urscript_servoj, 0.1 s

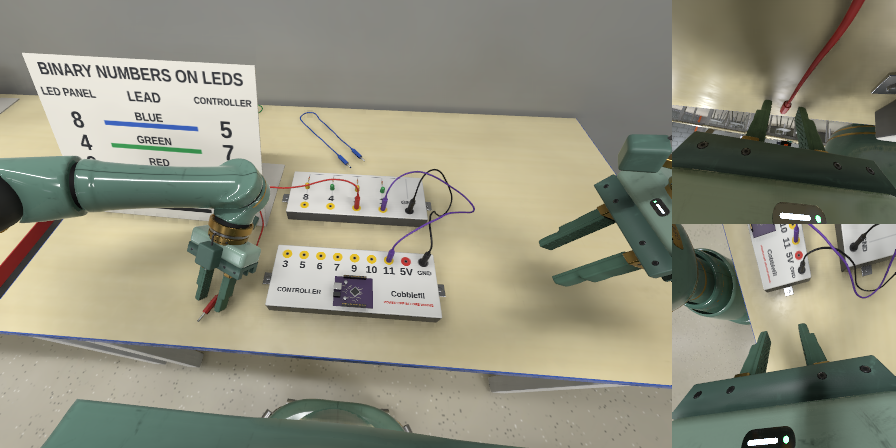R joints 67 80 -42 136 138 -104 -2, 367 -262 183, 0 35 -94, 100 0 0, 40. L joints 86 42 -102 107 150 -132 94, 330 240 16, -65 28 -71, -39 -92 0, 34. Torso joints 215. Base. Head 5 56. Camera 193 6 485, 56 5 -83, 9 -100 0
servoj([1.1650, 1.3894, -0.7245, 2.3783, 2.4161, -1.8124, -0.0347]) # right
rq_move(162) # right
servoj([1.5097, 0.7256, -1.7728, 1.8647, 2.6219, -2.3001, 1.6369]) # left
rq_move(176) # left
set_torso([0.215])
set_base([0.000, 0.000, 0.0000])
set_head([0.0864, 0.9769])

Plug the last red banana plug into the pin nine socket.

servoj([1.5101, 0.7292, -1.7718, 1.8663, 2.6236, -2.2959, 1.6395]) # left
rq_move(255) # left
